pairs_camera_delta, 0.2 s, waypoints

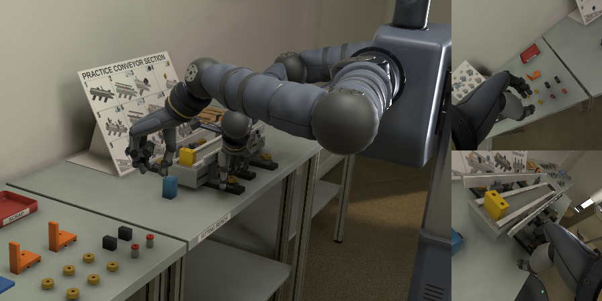R -3 78 1703, -15 92 35, 15 -33 93, 22, tips 15 20 125, 16 70 125, 7 44 74, -10 40 66, -21 39 60. L -138 32 1268, -7 94 34, 92 19 -35, 21, tips 15 -28 125, 24 -65 125, 6 -64 125, -10 -40 66, -21 -39 60. Base. Camera 684, 7 -94 -33

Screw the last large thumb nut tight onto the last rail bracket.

R: position x=+2 y=-1 z=+8 rotation rx=+0.3 ry=+0.6 rz=+0.0 grip=+15 thumb thumb_x=+0 thumb_y=+0 thumb_z=+0 index index_x=-4 index_y=+30 index_z=-2 middle middle_x=+0 middle_y=+0 middle_z=+0 ring ring_x=+0 ring_y=+0 ring_z=+0 little little_x=+1 little_y=+0 little_z=+0 | L: position x=+1 y=-1 z=+1 rotation rx=-0.1 ry=+0.0 rz=+0.1 grip=-1 thumb thumb_x=+0 thumb_y=+0 thumb_z=+0 index index_x=+0 index_y=+0 index_z=+0 middle middle_x=+0 middle_y=+0 middle_z=+0 ring ring_x=+0 ring_y=-1 ring_z=-1 little little_x=+0 little_y=+0 little_z=+0 | base forward=+0 left=+0 turn_left=+0.0
